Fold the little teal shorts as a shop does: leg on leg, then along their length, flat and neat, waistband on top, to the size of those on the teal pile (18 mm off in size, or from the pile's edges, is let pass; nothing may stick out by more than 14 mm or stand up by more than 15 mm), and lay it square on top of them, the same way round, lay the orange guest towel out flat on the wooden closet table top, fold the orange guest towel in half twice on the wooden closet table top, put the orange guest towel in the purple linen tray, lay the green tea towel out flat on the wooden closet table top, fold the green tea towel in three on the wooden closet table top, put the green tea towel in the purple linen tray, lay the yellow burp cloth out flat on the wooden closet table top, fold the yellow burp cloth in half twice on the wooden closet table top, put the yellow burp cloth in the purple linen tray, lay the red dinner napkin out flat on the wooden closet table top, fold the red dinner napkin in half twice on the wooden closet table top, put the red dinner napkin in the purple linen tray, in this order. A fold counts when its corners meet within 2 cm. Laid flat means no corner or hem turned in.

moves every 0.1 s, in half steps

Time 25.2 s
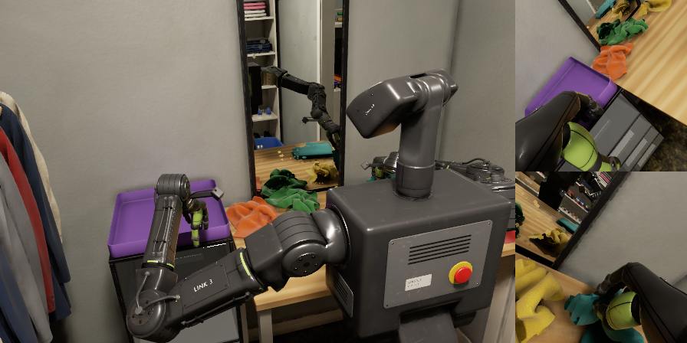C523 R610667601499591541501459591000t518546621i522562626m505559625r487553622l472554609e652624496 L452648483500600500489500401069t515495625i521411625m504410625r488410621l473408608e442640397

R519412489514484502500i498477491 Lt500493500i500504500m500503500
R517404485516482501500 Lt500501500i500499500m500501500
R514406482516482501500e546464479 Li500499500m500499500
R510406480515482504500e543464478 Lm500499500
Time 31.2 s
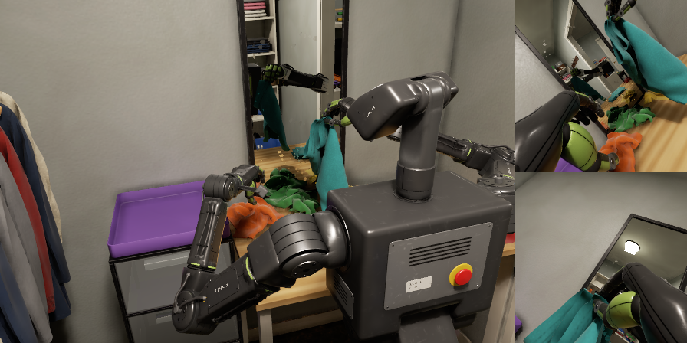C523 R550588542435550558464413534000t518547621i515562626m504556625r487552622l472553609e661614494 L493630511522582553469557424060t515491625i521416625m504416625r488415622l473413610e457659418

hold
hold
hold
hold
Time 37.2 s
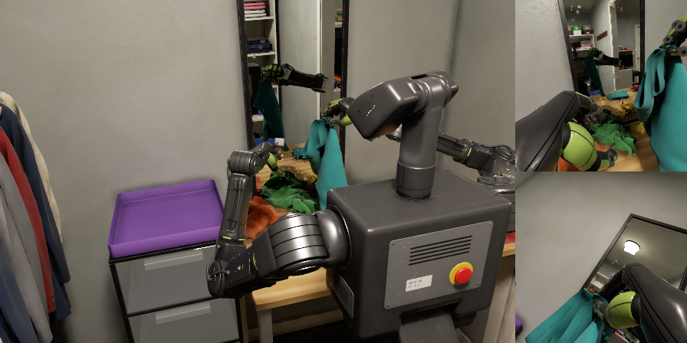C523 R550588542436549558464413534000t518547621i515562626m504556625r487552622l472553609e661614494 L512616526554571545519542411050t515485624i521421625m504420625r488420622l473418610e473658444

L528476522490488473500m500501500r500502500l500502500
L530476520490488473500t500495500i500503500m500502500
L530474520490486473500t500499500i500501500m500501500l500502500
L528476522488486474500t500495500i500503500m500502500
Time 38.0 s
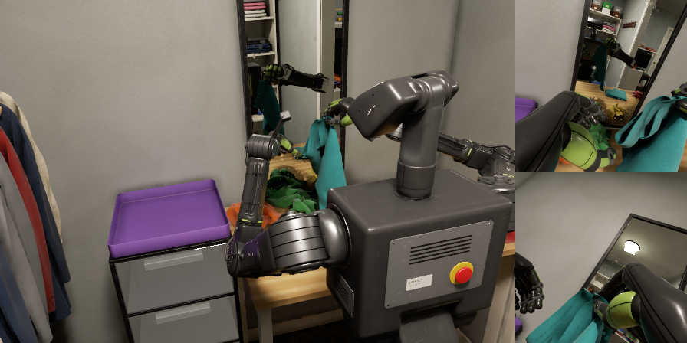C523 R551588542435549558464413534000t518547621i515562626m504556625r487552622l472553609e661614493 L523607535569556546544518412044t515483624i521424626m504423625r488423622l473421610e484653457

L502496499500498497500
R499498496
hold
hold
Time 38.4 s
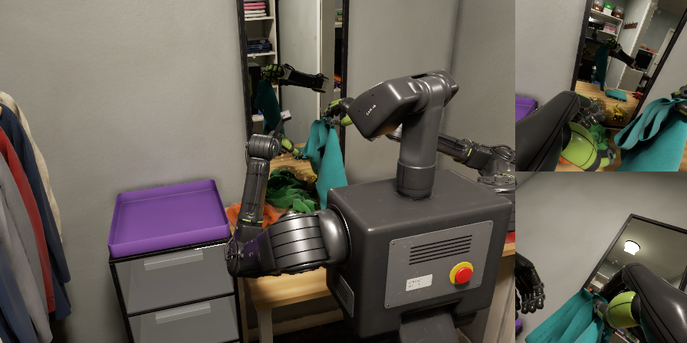C523 R550588542435549558464413534000t518547621i515562626m504556625r487552622l472553609e661614493 L523607535569555547545518412044t515482624i521424625m504424625r488423622l473421610e484653457

hold
hold
L498498497
hold
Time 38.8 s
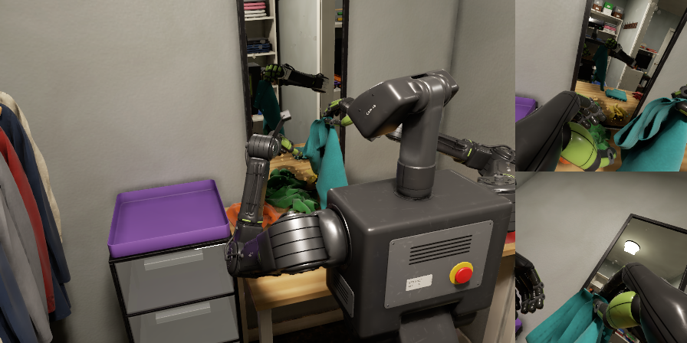C523 R551588542435549558464413534000t518547621i515562626m504556625r487552622l472553609e661614493 L523607535569555547545518412044t515482624i521424625m504424625r488423622l473421610e484653457

hold
L499498498
hold
hold
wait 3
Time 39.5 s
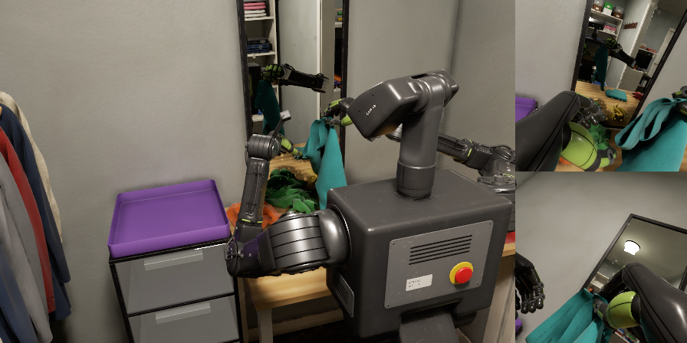C523 R550588542435549558464413534000t518547621i515562626m504556625r487552622l472553609e661614493 L523607535569555547545518412044t515482624i521424625m504424625r488423622l473421610e484653457

hold
hold
hold
L504502499e494500499
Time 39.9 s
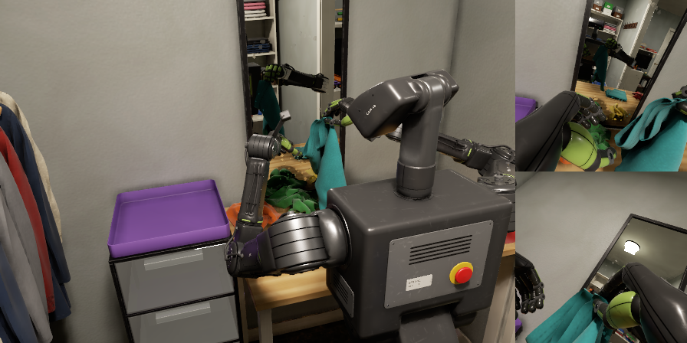C523 R550588542435549558464413534000t518547621i515562626m504556625r487552622l472553609e661614493 L523607535569555547545518412044t515482624i521424625m504424625r488423622l473421610e484653457

L511506505e490498497
L516510508e489496498
L521512512e499500498
L524514512
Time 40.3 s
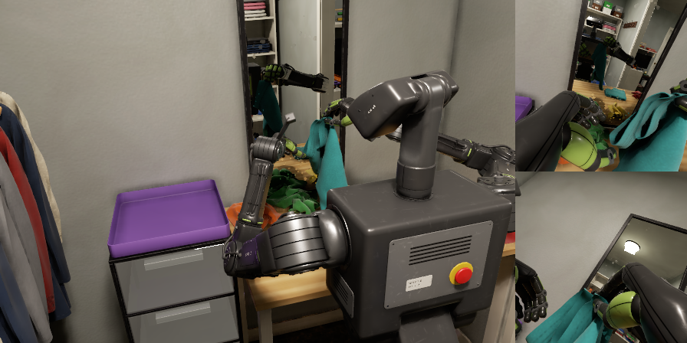C523 R550588542436550558464413534000t518547621i515562626m504556625r487552622l472553609e661614493 L527610538569555547544518412044t515482624i521424625m504424625r488423622l473421610e483652456

L527514513
L527514513e504500502
L525514514e490492503
L517512510e491494501
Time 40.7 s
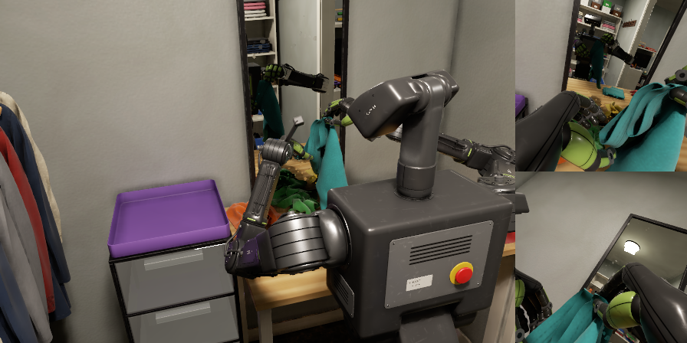C523 R551588542435549558464413534000t518547621i515562626m504556625r487552622l472553609e661614493 L532614541569555547544518412044t515482624i521424625m504424625r488423622l473421610e483652457

L512510506
hold
hold
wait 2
Lt500498500i500503500m500503500r500503500l500501500
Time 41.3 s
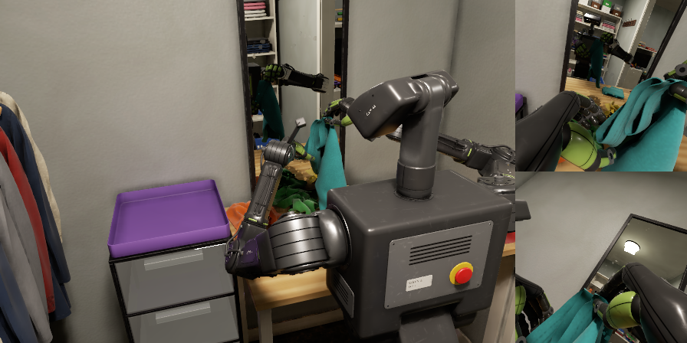C523 R551588542435549558464413534000t518547621i515562626m504556625r487552622l472553609e661614493 L534615542569555547545518412044t515482624i521424625m504424625r488423622l473421610e484652457

Lt500495500m500502500l500503500
Lt500498500m500502500l500500499
Lt500494499i500503499m500502499l500502500
Lt500498500i500504500m500504500r500504500l500502500
Lt500496500i500505500m500505500r500505500l500505500
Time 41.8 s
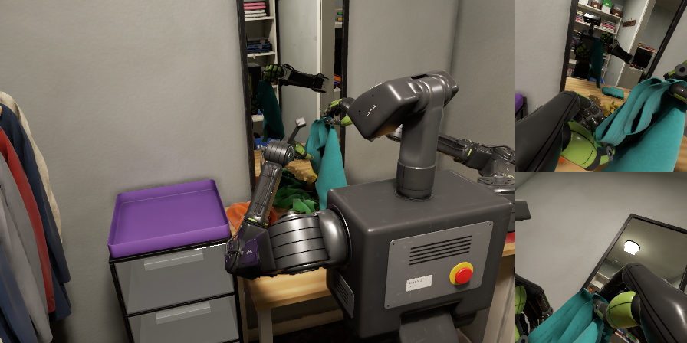C523 R551588542435549558464413534000t518547621i515562626m504556625r487552622l472553609e661614493 L534615542569555547545518412034t515477624i521429625m504427625r488426622l473424609e484652457

Lr500505500
Lt500495499m500501499r500506500l500507500
Lt500499500m500501500r500501500l500502500
Lt500495499i500503499m500501500r500505500l500506500
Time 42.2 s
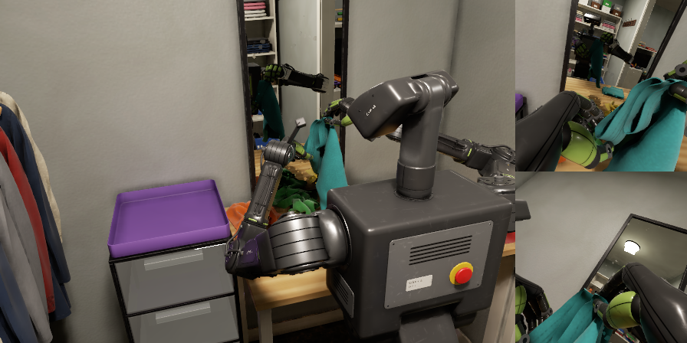C523 R551588542435549558464413534000t518547621i515562626m504556625r487552622l472553609e661614493 L534615542569555547545518412027t515473624i521432625m504431625r488433622l472430609e484652457

Lt500501501i500502500r500502500l500502500
Lt500498500i500504500m500504500r500504500l500504500
Lt500498501
Lt500496500i500503500m500504500l500502500
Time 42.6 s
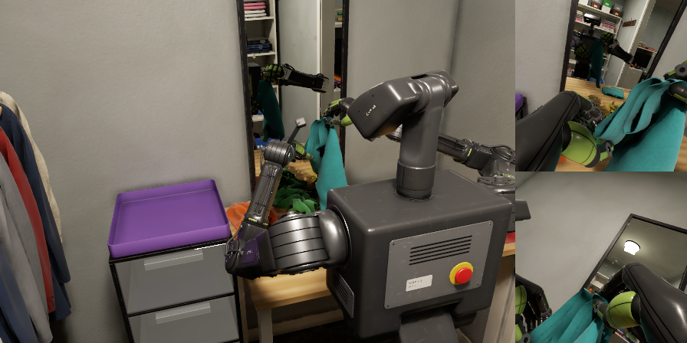C523 R551588542435549558464413534000t518547621i515562626m504556625r487552622l472553609e661614493 L534615542569555547545518412022t515472624i521436625m504434625r488436622l472434609e484652457

Lt500492498i500504499r500503500l500504500
Lt502479493i500511497m500505498r500504500l500505500
Lt503471488i499516495m500508497r500504500
Lt503475488i499514495m500508497
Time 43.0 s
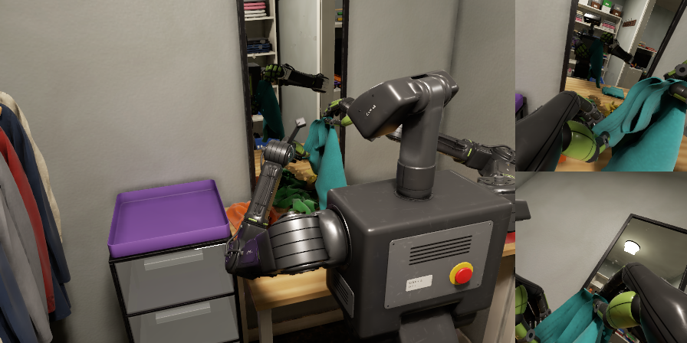C523 R551588542435549558464413534000t518547621i515562626m504556625r487552622l472553609e661614493 L534615542569555547545518412001t516457620i521442624m504440623r488440622l472439609e484652457

Lt503480490i499514495m500506498r500503500l500502500
Lt503480490i500515494m500505499l500502500
Lt503480490i500516494m500505499r500503500l500503500
Lt503479489m500506498l500503500
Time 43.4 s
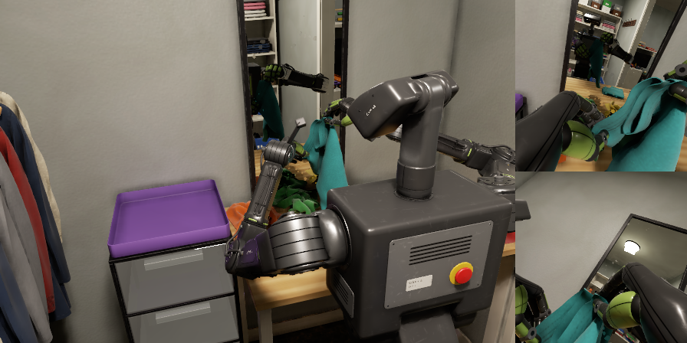C523 R551588542435549558464413534000t518547621i515562626m504556625r487552622l472553609e661614493 L534615542569555547545518412000t516455620i521442624m504443623r488443622l472441609e484652457

Lt503478489i499518493m501506498r500503500
Lm501506498l500502500
Lm501506498
Lt503478488i499519492m500507497r500501500l500502500
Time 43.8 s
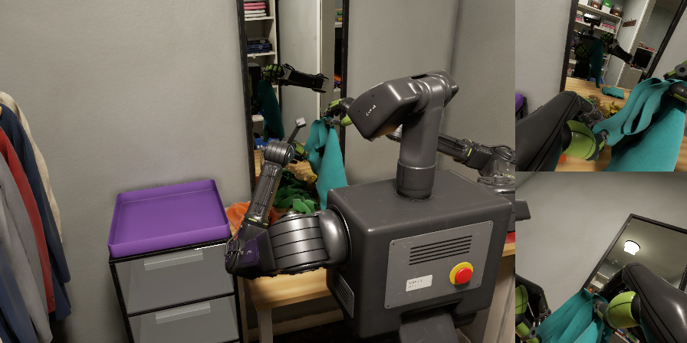C523 R551588542435549558464413534000t518547621i515562626m504556625r487552622l472553609e661614493 L534615542569555547545518412000t516455621i521441625m504443624r488446622l472444609e484652457

Lt503477488
Lm500507497r500501500
hold
Li495520492r500501500
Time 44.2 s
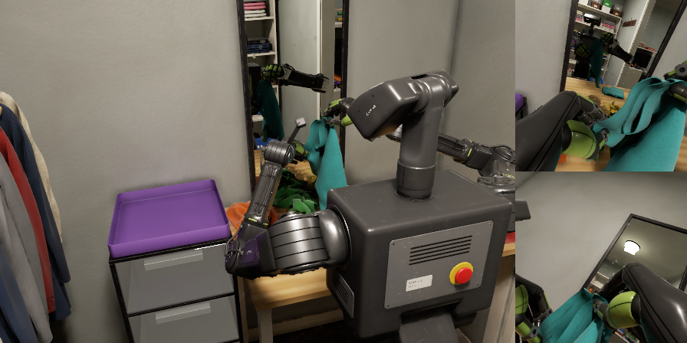C523 R551588542435549558464413534000t518547621i515562626m504556625r487552622l472553609e661614493 L534615542569555547545518412000t518454620i525442625m504445624r488447622l472445609e484652457

Lm501506497l501501500
Lt502478488
Lr500501500
hold
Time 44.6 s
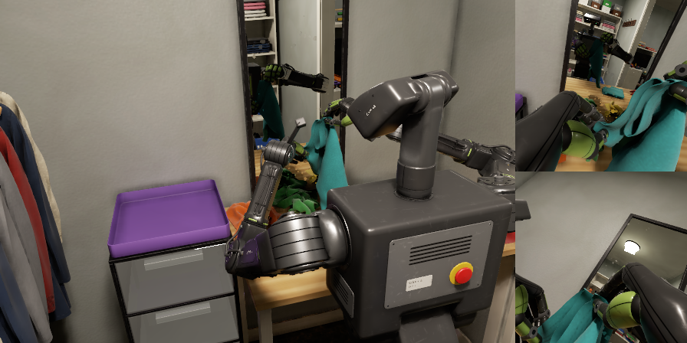C523 R551588542435549558464413534000t518547621i515562626m504556625r487552622l472553609e661614493 L534615542569555547545518412000t516453620i519440626m504445624r488448622l473446609e484652457

Li501522491
hold
Lt503478488m500507497
Lt502478488
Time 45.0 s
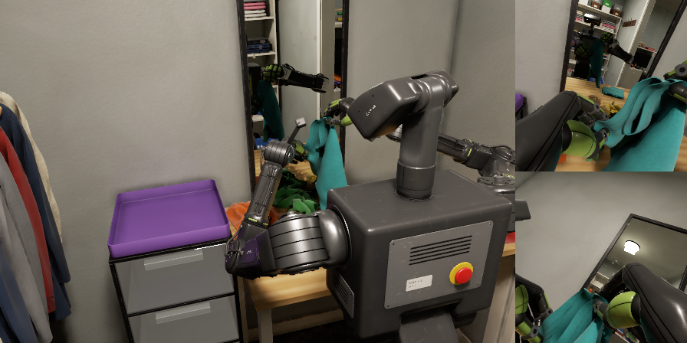C523 R551588542435549558464413534000t518547621i515562626m504556625r487552622l472553609e661614493 L534615542569555547545518412000t518453620i527443625m504445623r488448622l473446609e484652457

Li493519492
Ll500501500
Lr500501500
Li496521491
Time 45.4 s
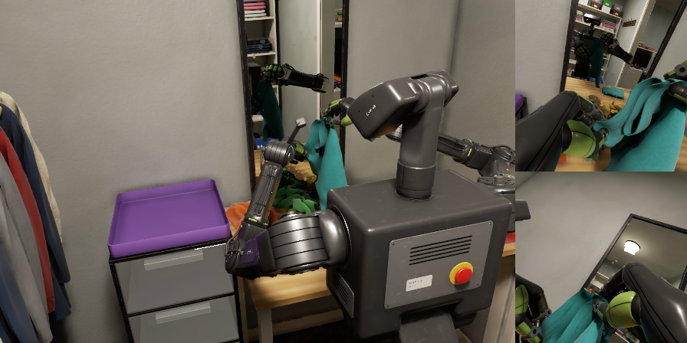C523 R551588542435549558464413534000t518547621i515562626m504556625r487552622l472553609e661614493 L534615542569555547545518412000t517452620i523441626m503447623r488449622l473447609e484652457

Lt503478488
hold
Lm501506498
Li491519492
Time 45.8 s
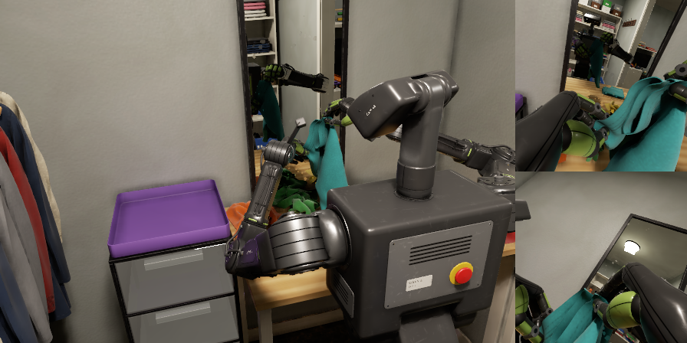C523 R551588542435549558464413534000t518547621i515562626m504556625r487552622l472553609e661614493 L534615542569555547545518412000t519451620i529443626m503447623r488449622l473447609e484652457

Ll500501500
Lt501478488i491520492m501506497r499501500
Li493521491
Li495523490r500501500
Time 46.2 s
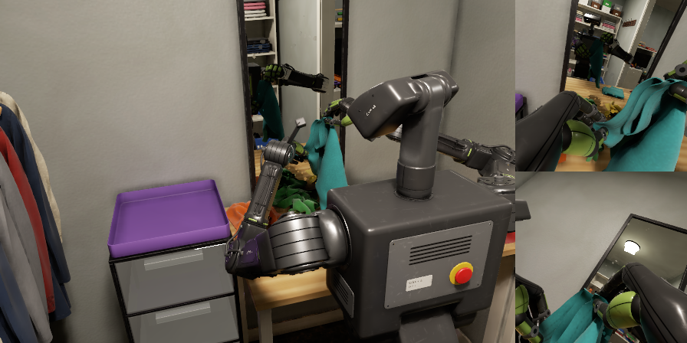C523 R551588542435549558464413534000t518547621i515562626m504556625r487552622l472553609e661614493 L534615542569555547545518412000t516451620i519440627m504447624r487450622l473448609e484652457

Li500525490
Lm501507497
Lr500501500l500501500
Lt500478487
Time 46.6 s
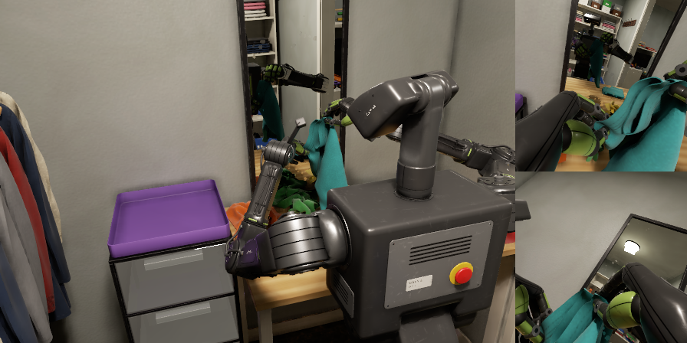C523 R551588542435549558464413534000t518547621i515562626m504556625r487552622l472553609e661614493 L534615542569555547545518412000t520451620i529442627m504449624r488451622l473448609e484652457

Lt500477487
hold
hold
hold
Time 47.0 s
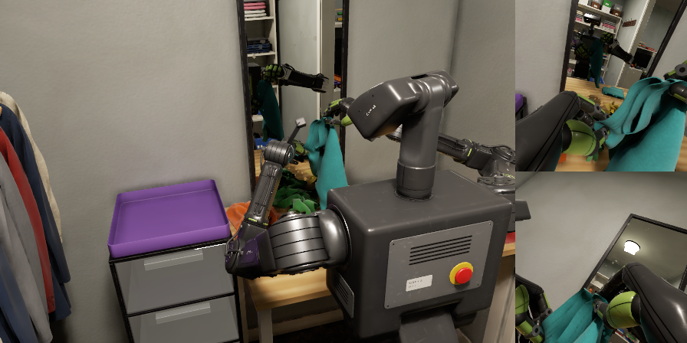C523 R551588542435549558464413534000t518547621i515562626m504556625r487552622l472553609e661614493 L534615542569555547545518412000t520451621i529442627m504449624r488451622l473449609e484652457

R495502496500500497500 L489488495502502506500
R491508494498500497500 L479476491505506514500
R484514495496500495500 L465464486510508520500
R478518494496500495500 L457458485511510525500
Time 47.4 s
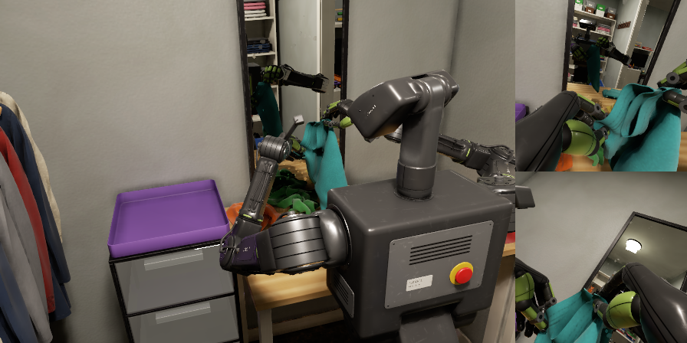C523 R549591541437552557462414535000t518547621i515562626m504556625r487552622l472553609e660614494 L530611541566560546539525412000t520451621i529442627m504449624r488451622l473449609e479649457

R478518494496500495500 L457456485512512526500
R482518493496500495500 L459458485511512529500
R485516493496500495500 L462462486511512529500
R485514493495500494500 L466464488513512528500
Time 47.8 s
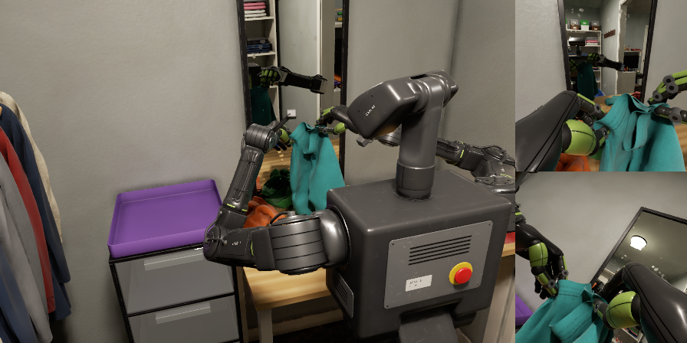C523 R545595540438555556459417537000t518547621i515562626m504556625r487552622l472553609e656615496 L520603538556569546525539411000t520450620i529442627m504449624r488451622l473449609e470641457

R486512495495500494500e490488507 L470468490513510528500
R488510494495500496500 L475472489511510529500
R491510494495500496500 L480476490511512529500m500506497
R492506496495500494500 L486478491513512528500
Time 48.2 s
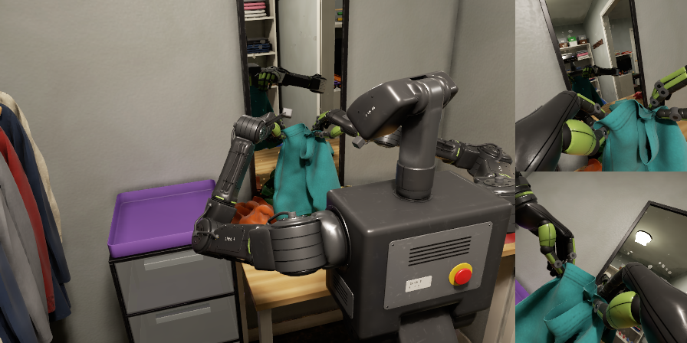C523 R542598540440560554456420540000t518547621i515562626m504556625r487552622l472553609e654613497 L514598537544575548508551414000t520450620i529442627m504449623r488451622l473449609e465634456

R495504496495500494500 L489484491513510528500
R496504495496500495500i504477491 L492488493510510527500r500501500l500501500
R498500497498500497500t500514493i504480493m501495497r500502500l500502500 L496492495507508520500
Rt497497501i504491497m500502500r500508500l500506500 L501494494505506511500
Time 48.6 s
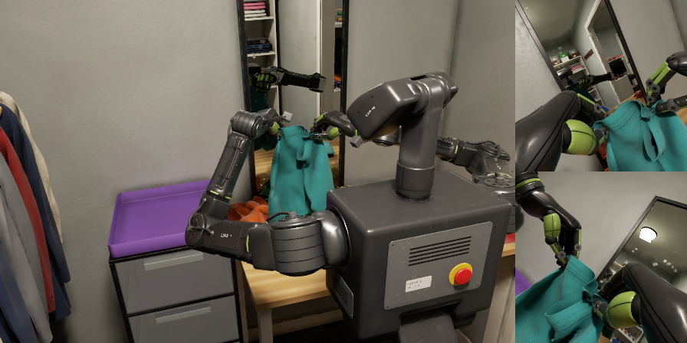C523 R541599539443563552453423542000t519547621i517562626m504556625r487552622l472554609e653611498 L512596536533579551492557418000t519449620i529442627m504451623r488452622l472450609e462631455

Rt496480503i504505499m500508500r500517501l500512500
Rt495478503i503506499m500512500r500513500l500514500
Rt496480502i502509500r500509499
Rt499492501i501504500m500505501r500503499l500506500
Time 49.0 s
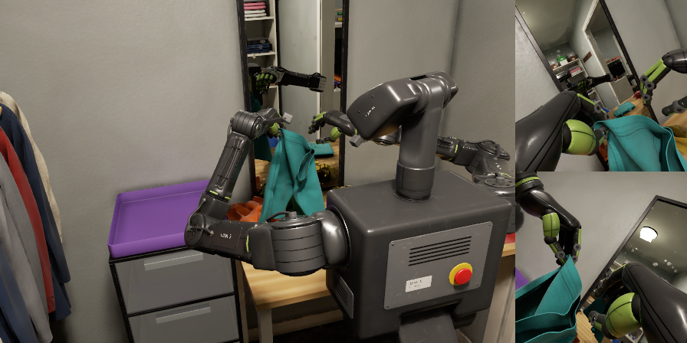C523 R541599539443564552453423543026t515526624i521567625m504567625r487567622l472568609e653611498 L512595536533579552490558419000t519449620i529442627m504451623r488452622l472450609e462631455

Rt500499500i500501500
Rt500497500i500505500m500505500r500506500l500507500
Rt500494500i500507500m500507500r500508500l500508500
hold
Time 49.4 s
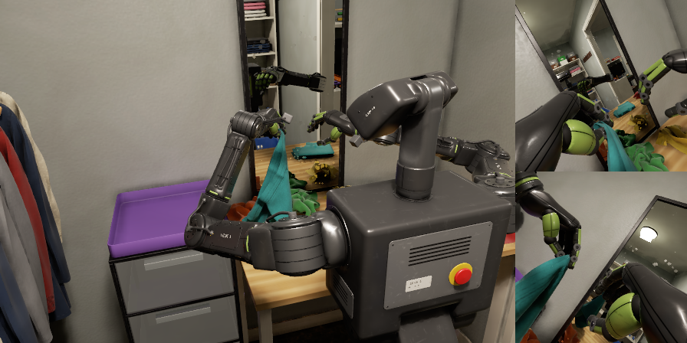C523 R541599539443564552453423543036t515521624i521572625m504572625r487573621l472575609e653611498 L512595536533579552490558419000t519449620i529442627m504451623r488452622l472450609e461631455

hold
hold
hold
R500498497499500498500t500496500i500504500m500504500r500504500l500504500
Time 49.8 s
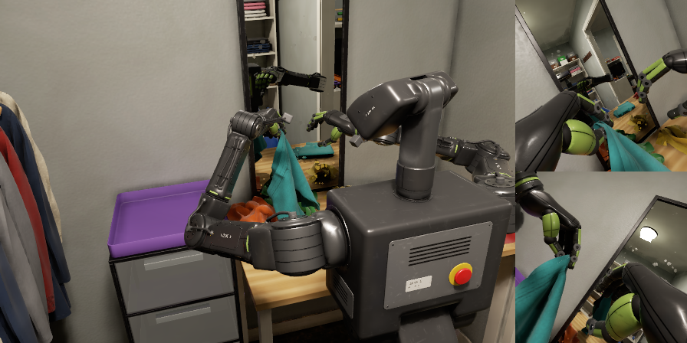C523 R541599539443564552453423543042t515518624i521575625m504575625r487576621l472578609e653611498 L512595536533579552490558419000t519449620i529442627m504451623r488452622l472450609e461631455

R503500498494500499500 L500496497500496503500
R505502496490502500500r500503500 L500494497500494507500
R514506495483502500500 L500490497501492509500
R521514492480502500500 L500488497503488510500
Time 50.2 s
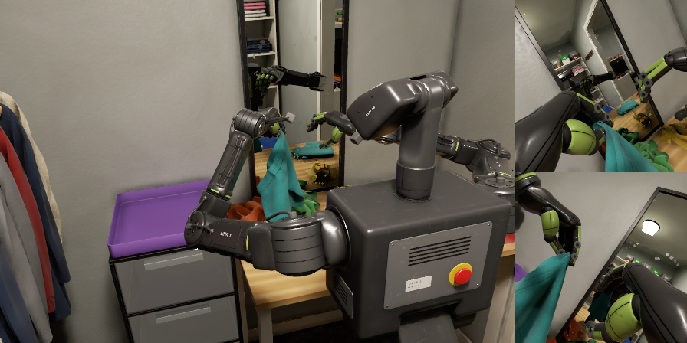C523 R542601539444568547453427549050t515514624i521579625m504579626r487580621l472582609e654610497 L511595536527580553491557419000t519449620i529442627m504451623r488452622l472450609e462629456

R533524491477502499500 L500484497501488512500
R542534487476500498500 L499482496501488512500
R550542483477500499500 L496478495501488512500
R556552481477502499500e556504464 L495474494501486512500
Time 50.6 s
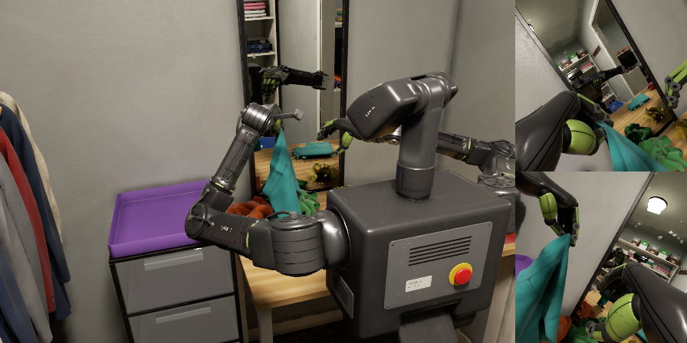C523 R551608536444575535453436561050t515514624i521579625m504579626r487580621l472582609e662610493 L510592535516581556493557418000t519449620i529442627m504451623r488452622l472450609e462624458

R562558480476502498500 L494470495501486512500
R563558478477502499500 L494470495501488512500
R553550481482502499500 L494476495501490509500
R538536484487500499500 L496480495502492506500
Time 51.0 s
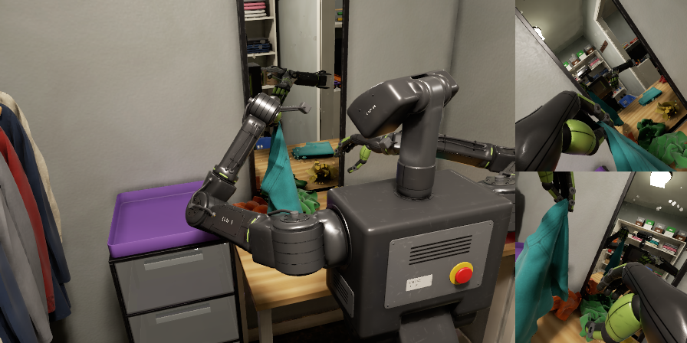C523 R564621532445580524454447571050t515514624i521579625m504579626r487580621l472582609e674612484 L509586535504582557496558418000t519449620i529442627m504451623r488452622l472450609e463618460

R519518489 L496488495500496503500
R505504496497500500500
hold
hold
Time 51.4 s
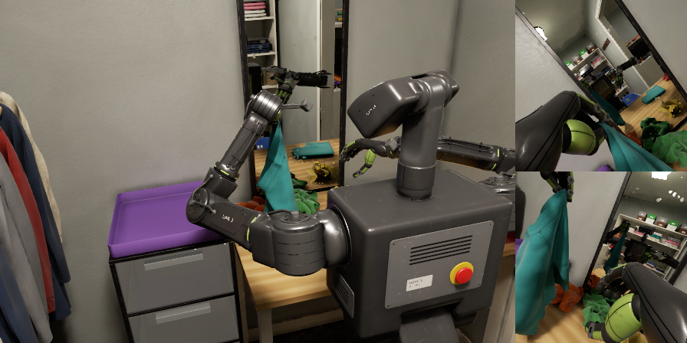C523 R566623531445581521454450573050t515514624i521579625m504579626r487580621l472582609e676612482 L508585535502582557497557418000t519449620i529442627m504450623r488452622l472450609e463617461

hold
hold
R499496496
R499496496 L500496497
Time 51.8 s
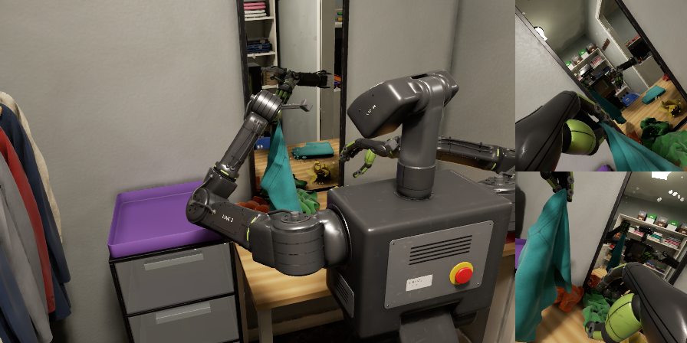C523 R566623531445581521453450573050t515514624i521579625m504579626r487580621l472582609e676612482 L509585535502582557497557418000t519449620i529442627m504450623r488452622l472450609e463617461

hold
hold
hold
hold
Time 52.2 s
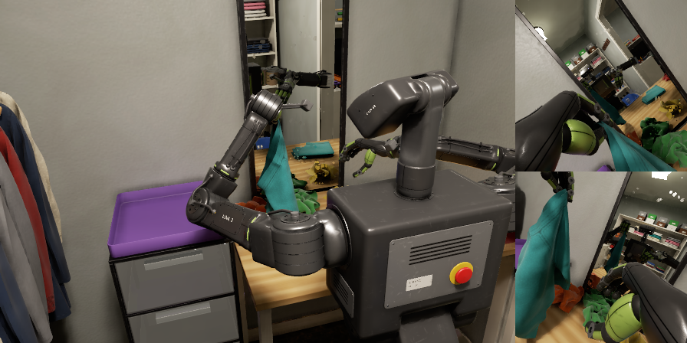C523 R566623531445581521453450573050t515514624i521579625m504579626r487580621l472582609e676612482 L509585535502582557497557418000t519449620i529442627m504450623r488452622l472450609e463617461

hold
hold
hold
hold
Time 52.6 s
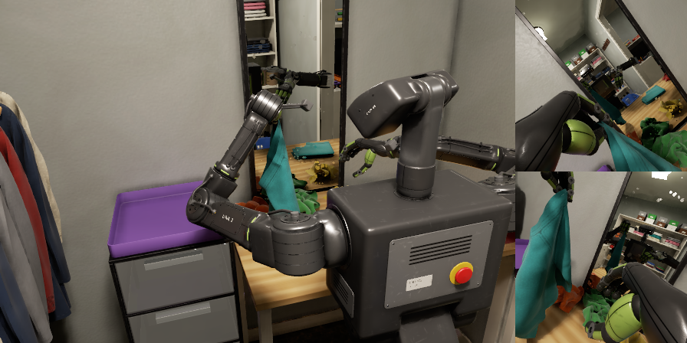C523 R566623531445581521453450573050t515514624i521579625m504579626r487580621l472582609e676612482 L509585535502582557497557418000t519449620i529442627m504450623r488452622l472450609e463617461

hold
hold
hold
hold
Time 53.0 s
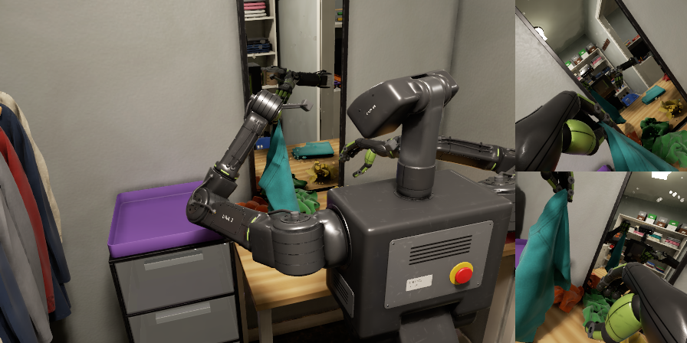C523 R566623531445581521453450573050t515514624i521579625m504579626r487580621l472582609e676612482 L509585535502582557497557418000t519449620i529442627m504450623r488452622l472450609e463617461

hold
hold
hold
hold
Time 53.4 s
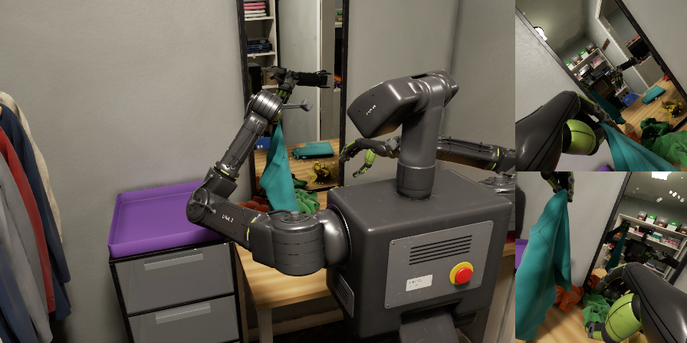C523 R566623531445581521453450573050t515514624i521579625m504579626r487580621l472582609e676612482 L509585535502582557497557418000t519449620i529442627m504450623r488452622l472450609e463617461

hold
hold
hold
hold
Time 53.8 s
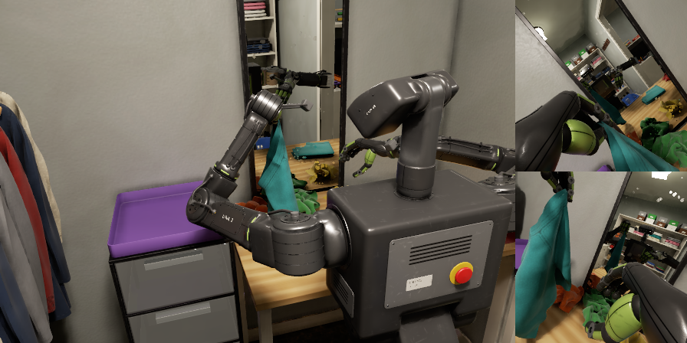C523 R566623531445581521453450573050t515514624i521579625m504579626r487580621l472582609e676612482 L509585535502582557497557418000t519449620i529442627m504450623r488452622l472450609e463617461

hold
hold
hold
hold
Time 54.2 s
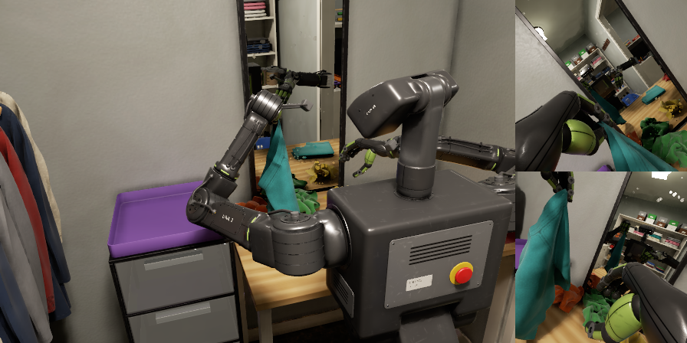C523 R566623531445581521453450573050t515514624i521579625m504579626r487580621l472582609e676612482 L509585535502582557497557418000t519449620i529442627m504450623r488452622l472450609e463617461

L500498497502500499500
R499500496500504503500 L503496500504496495500
R495502494500508510500 L504496505507492490500
R494504492497514517500 L507496510511488485500
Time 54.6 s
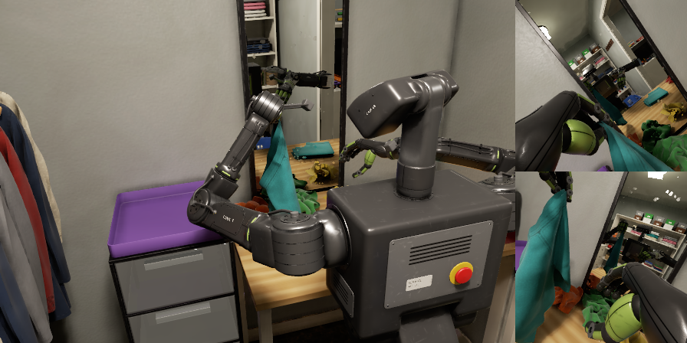C523 R566623531443579523457448574050t515514624i521579625m504579626r487580621l472582609e676613481 L509585536503580560501560420000t519449620i529442627m504450623r488452622l472450609e464618461

R493506490497518522500 L509496513515484479500
R492506489498520524500 L512494513515480477500
R489508488497520522500 L512492513517480475500
R489506488495520524500 L509492513517480475500
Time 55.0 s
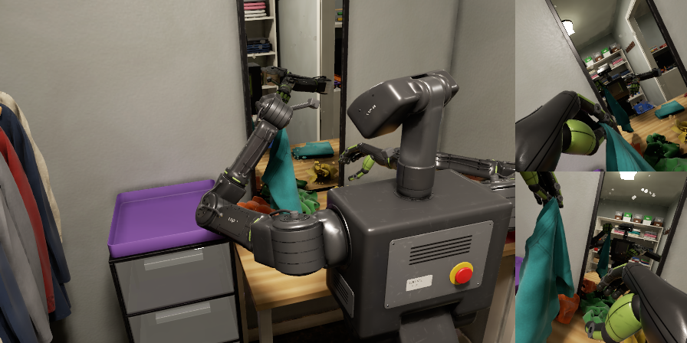C523 R564625529435570529477445580050t515514624i521579625m504579626r487580621l472582609e675621481 L512584539507572569522566428000t519449620i529443627m504450623r488452622l472450609e469623464

R490506490496520525500 L509494513515482477500
R492506489498520524500 L511494515515482477500
R492506489498520524500e475544503 L511494515517480475500
R490506490498520524500 L511494515517480475500
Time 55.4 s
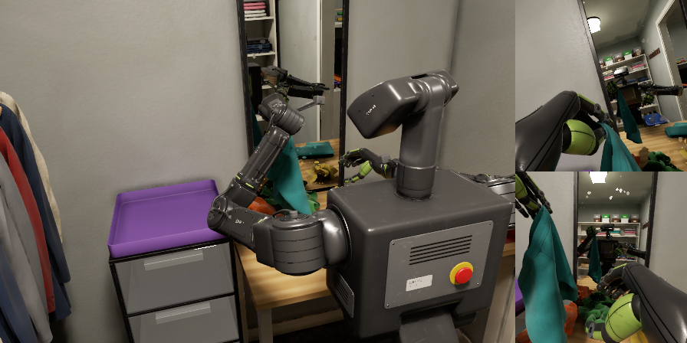C523 R562626528427556539503445584050t515514624i521579625m504579626r487580621l472582609e669634481 L515582544509561579546567442000t518449620i529443627m504450623r488452622l472450609e478628467

R490506490497520522500 L512494516515482477500
R491506487495520524500 L511492515516482478500e531508512
R489506488496520525500 L511494515515480477500e523498511
R489508488498520524500 L511494515515480477500e520492510
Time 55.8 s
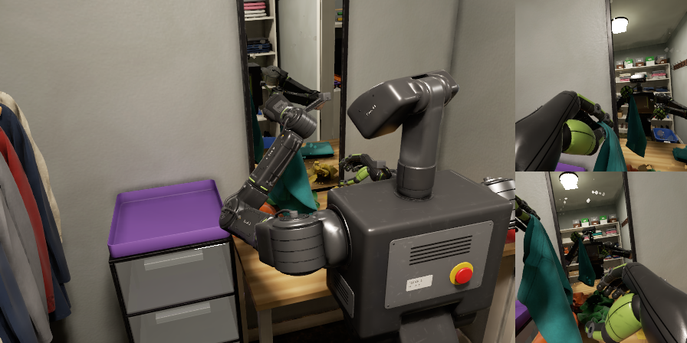C523 R560627526425544549525451583050t515514624i521579625m504579626r487580621l472582609e661645481 L517581548507550586565563458000t518449620i529443627m503450623r488452622l472450609e483628470

R489508488497520522500 L512494513517480475500e528498512
R491506487497520522500 L512494513517480475500e538504514
R489506488497520522500 L512496513515482477500
R489506488498520524500 L513494515516482478500
